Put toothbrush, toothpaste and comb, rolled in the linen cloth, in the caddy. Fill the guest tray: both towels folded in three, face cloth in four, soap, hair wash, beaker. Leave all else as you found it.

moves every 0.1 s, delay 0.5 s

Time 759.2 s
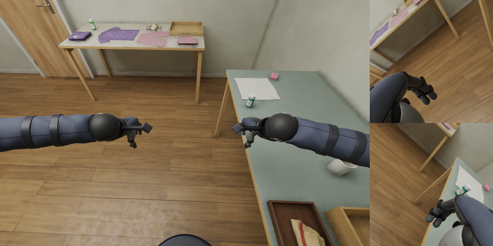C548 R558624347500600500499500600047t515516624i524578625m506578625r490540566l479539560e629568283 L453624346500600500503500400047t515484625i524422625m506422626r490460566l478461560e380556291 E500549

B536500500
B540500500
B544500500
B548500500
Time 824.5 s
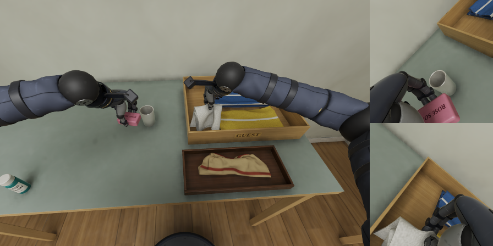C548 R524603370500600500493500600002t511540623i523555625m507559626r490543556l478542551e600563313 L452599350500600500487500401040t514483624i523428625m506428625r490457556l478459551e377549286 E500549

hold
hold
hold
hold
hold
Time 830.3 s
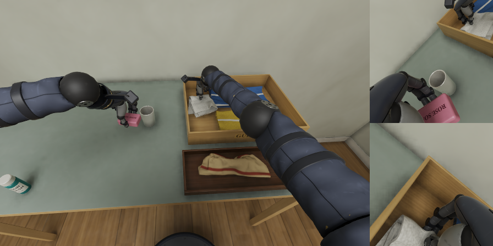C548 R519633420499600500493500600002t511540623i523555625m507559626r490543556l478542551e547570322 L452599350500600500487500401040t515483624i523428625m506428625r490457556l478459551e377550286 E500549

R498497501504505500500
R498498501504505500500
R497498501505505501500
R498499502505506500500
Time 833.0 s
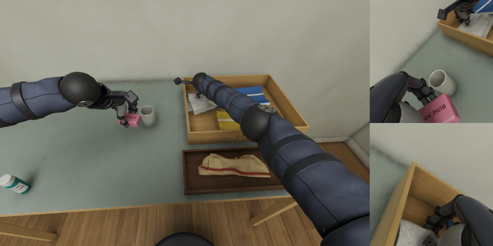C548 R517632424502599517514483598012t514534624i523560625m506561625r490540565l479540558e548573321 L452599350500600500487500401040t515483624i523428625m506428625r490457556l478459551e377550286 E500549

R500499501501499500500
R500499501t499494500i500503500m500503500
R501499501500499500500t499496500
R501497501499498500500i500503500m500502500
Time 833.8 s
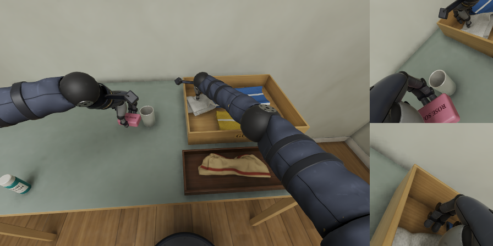C548 R517632425502599517511483598034t516520624i524569625m506569625r490540566l479539559e548572321 L452599350500600500487500401040t515483624i523428625m506428625r490457556l478459551e377550286 E500549

R502484497499497501500
R501484496499498500500i500502500m500501500
R501485495498498500500i500501500
R502486494498497500500i500501500m500502500
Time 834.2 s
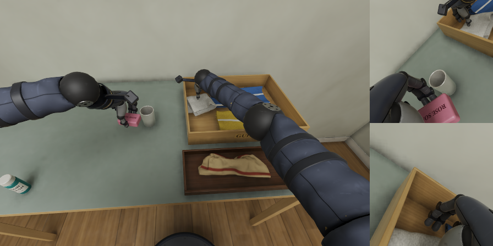C548 R518629424501599516508484598037t515519624i524571625m506571625r490540566l479539559e551571322 L452599350500600500487500401040t515483624i523428625m506428625r490457556l478459551e377550286 E500549

R501487490497497500500t500499500
R502488485496497500500i500501500
R503488478495497500500
R504489471495497500500t500499500i500501500
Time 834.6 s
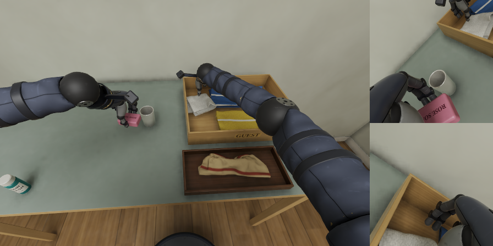C548 R518622423500599514504486599036t515521624i524572625m506572625r490540566l479539559e558568323 L452599350500600500487500401040t515483624i523428625m506428625r490457556l478459551e377550286 E500549

R504490466495497500500e535495494
R504490463495497500500t500499500i500501500m500501500e533495493
R503491466496497500500e528495493
R502492470496497500500
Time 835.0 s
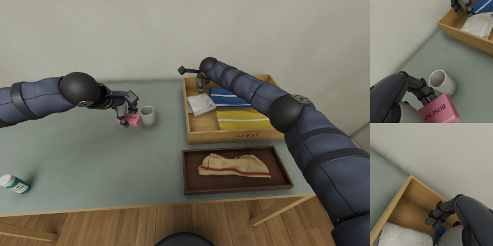C548 R519617416500600509499491600038t515521624i524573625m506573625r490540566l479539559e568566323 L452599350500600500487500401040t515483624i523428625m506428625r490457556l478459551e377550286 E500549

R502494477496498500500
R502496485
R501498492
hold
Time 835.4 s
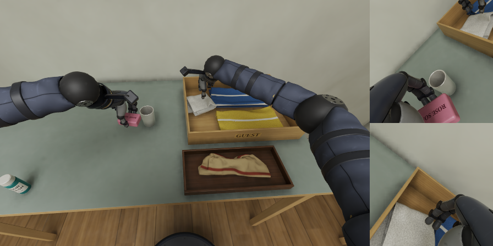C548 R521612401500600503495497600040t515520624i524574625m506574625r490540566l479539559e582564321 L452599350500600500487500401040t515483624i523428625m506428625r490457556l478459551e377550286 E500549

R500500500
hold
hold
hold
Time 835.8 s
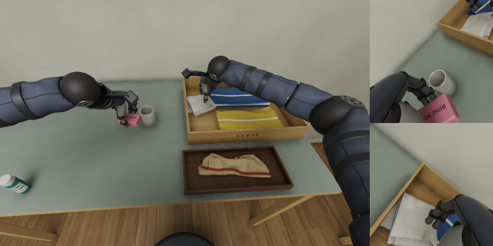C548 R522610394500600500493500600040t515520624i524574625m506574625r490540566l479539559e587563319 L452599350500600500487500401040t515483624i523428625m506428625r490457556l478459551e377550286 E500549

R499503499499498500500 Lt502481497i499510498m500508498
R498506498499497500500
R497511496498497500500
R497514495498496500500
R496517493497494500500
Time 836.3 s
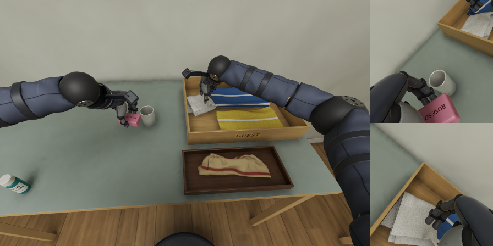C548 R522610394500600500493500600040t515520624i524574625m506574625r490540566l479539559e587563319 L452599350500600500487500401040t515483624i523428625m506428625r490457556l478459551e377550286 E500549

R496518492497492499500
R496519493496492499500
R497518494496493499500
R497516495496493499500
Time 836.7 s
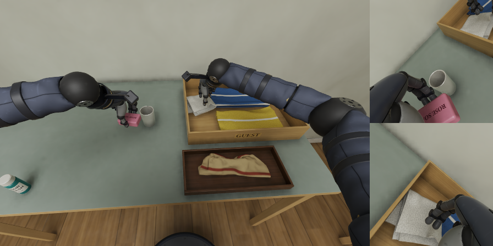C548 R521615392500600497488503599040t515520624i524574625m506574625r490540566l479539559e587565319 L452599350500600500487500401040t515483625i523428625m506428625r490457556l478459551e377550286 E500549

R497514496497492499500
R498513497497493500500
R499511499497494500500
R499510500498496500500e497500501
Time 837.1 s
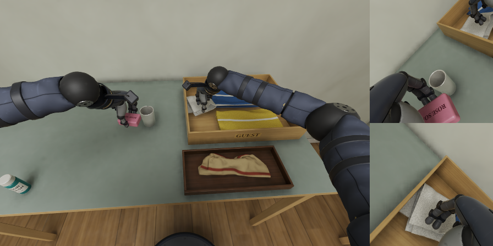C548 R519622390502600492478508597040t515520624i524574625m506574625r490540566l479539559e586568318 L452599350500600500487500401040t515483625i523428625m506428625r490457556l478459551e377550286 E500549

R500509499
R501508499
R501507500
R500505500
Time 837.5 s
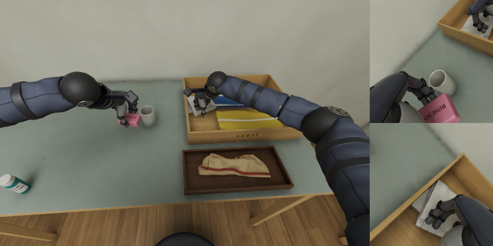C548 R518628388504599487467514594040t515520624i524574625m506574625r490540566l479539559e584571318 L452599350500600500487500401040t515483625i523428625m506428625r490457556l478459551e377550286 E500549

R500504500
R500503500
hold
hold
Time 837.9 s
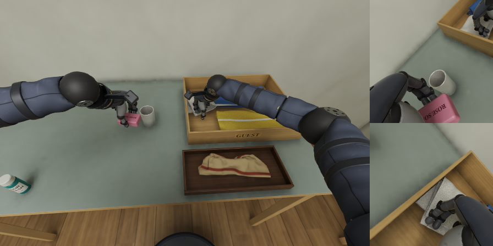C548 R518632388504599487466514593040t515520624i524574625m506574625r490540566l479539559e584571318 L452599350500600500487500401040t515483625i523428625m506428625r490457556l478459551e377550286 E500549

hold
hold
R500501500
R500502500
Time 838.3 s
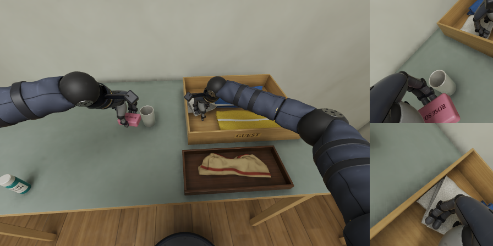C548 R518633388504599487466514593040t515520624i524574625m506574625r490540566l479539559e584572318 L452599350500600500487500401040t515483625i523428625m506428625r490457556l478459551e377550286 E500549

R500503499
R501503499
R501503500
hold
R500501500500501500500m500500501
R499501499500503500500
R499501499500503500500
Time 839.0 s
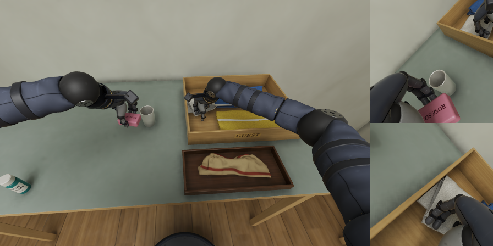C548 R518634388504599487466514593040t515520624i524574625m506574625r490540566l479539559e584573318 L452599350500600500487500401040t515483625i523428625m506428625r490457556l478459551e377550286 E500549

R499501499499503500500
R499501499499503500500
R499501500500503500500
R498501499500503500500m500499500
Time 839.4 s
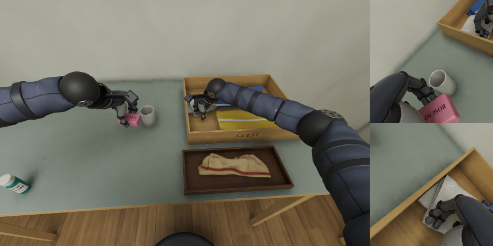C548 R518635388504599487467514593040t515520624i524574625m506574625r490540566l479539559e583573318 L452599350500600500487500401040t515483625i523428625m506428625r490457556l478459551e377550286 E500549

R498501499
R497501499500502500500
R497501500500503500500
R496501499499503500500
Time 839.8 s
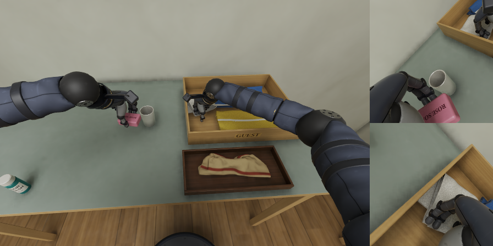C548 R518635388504599486471514595040t515520624i524574625m506575626r490540566l479539559e583573318 L452599350500600500487500401040t515483625i523428625m506428625r490457556l478459551e377550286 E500549

R496501499499503500500
R496500499500503500500
R496500499500503500500m500501500
R496501499500503500500
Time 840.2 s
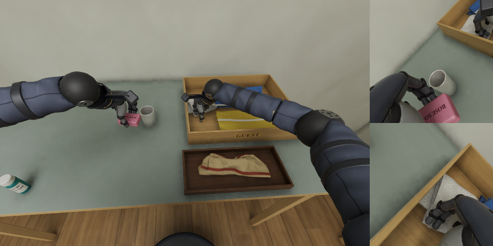C548 R517635388503599487475513596040t515520624i524574625m506574625r490540566l479539559e582573318 L452599350500600500487500401040t515483625i523428625m506428625r490457556l478459551e377550286 E500549

R496501499
R495500499499502500500
R495500499499503500500
R495500499500503500500
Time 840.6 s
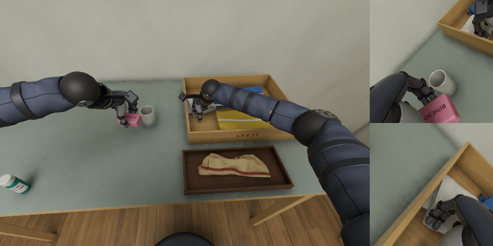C548 R515635387502599486480514597039t515520624i524574625m506573625r490540566l479539559e580573319 L452599350500600500487500401040t515483625i523428625m506428625r490457556l478459551e377550286 E500549

R495501499500502500500
R496500498500502500500
R497500499m501501500
R498500499500501500500
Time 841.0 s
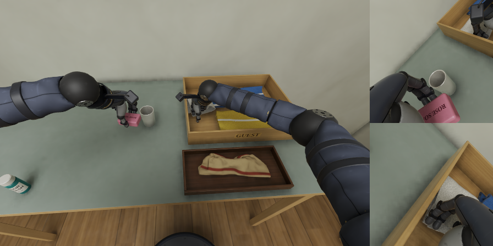C548 R513635387502599486483514598040t515520624i524574625m506574625r490540566l479539559e579574319 L452599350500600500487500401040t515483625i523428625m506428625r490457556l478459551e377550286 E500549

hold
hold
hold
hold
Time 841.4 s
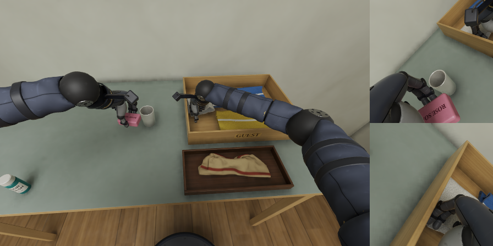C548 R512635386501599486487514598040t515520624i524574625m506574625r490540566l479539559e577574319 L452599350500600500487500401040t515483625i523428625m506428625r490457556l478459551e377550286 E500549

Rm500500501
R500498500
R500496500
R500494500
R501491500
R502489500
R503489500m500500499
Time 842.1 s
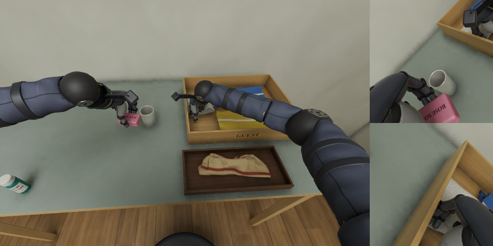C548 R511635386501599486488514598040t515520624i524574625m507575625r490540566l479539559e577574319 L452599350500600500487500401040t515483625i523428625m506428625r490457556l478459551e377550286 E500549

R505487499502501500500
R507485499504501500500
R511483498505502500500e515490498
R513480497504502501500
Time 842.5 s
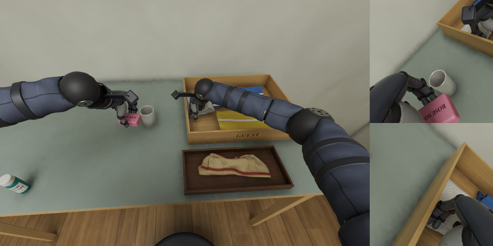C548 R512632386501599486488514598040t515520624i524574625m507575626r490540566l479539559e578572320 L452599350500600500487500401040t515483625i523428625m506428625r490457556l478459551e377550286 E500549

R517477498504502501500
R519476498504501500500
R518477499504501500500
R515481499503501500500
